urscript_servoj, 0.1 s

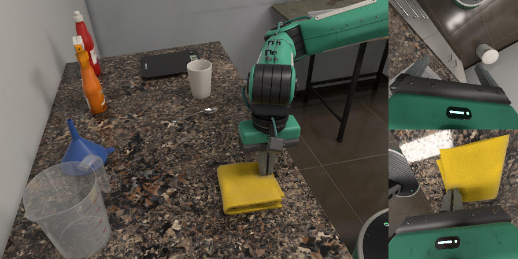R joints 22 66 -15 106 71 -103 160, 497 -503 27, 0 0 -100, 66 -75 0, 4. L joints 95 -1 -69 76 90 -111 78, 565 -109 271, 0 0 -100, 0 100 0, 110. Torso joints 655. Camera 977 -306 532, -62 -50 -61, -57 81 -8
servoj([0.3815, 1.1554, -0.2650, 1.8445, 1.2321, -1.8042, 2.7926]) # right
rq_move(246) # right
servoj([1.6578, -0.0129, -1.2080, 1.3286, 1.5689, -1.9423, 1.3570]) # left
rq_move(0) # left
set_torso([0.655])

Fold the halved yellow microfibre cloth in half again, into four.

servoj([0.4974, 1.1898, -0.3164, 1.8622, 1.2983, -1.8600, 2.8292]) # right
rq_move(154) # right
servoj([1.6577, -0.0118, -1.2075, 1.3303, 1.5692, -1.9424, 1.3576]) # left
